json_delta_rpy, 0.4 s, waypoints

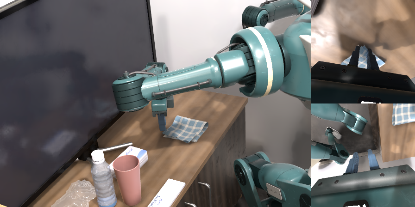R 249 112 695, 0 0 -100, 72 70 0, 26. L 357 400 544, 6 -1 -100, 94 -33 6, 20. Camera -954 711 1421, 84 -19 -51, -28 -95 -11

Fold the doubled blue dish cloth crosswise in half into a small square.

{"right": {"position": {"x": 0.0, "y": -0.1, "z": -0.2}}, "left": {"position": {"x": 0.1, "y": 0.2, "z": 8.3}, "grip": 0.27}}
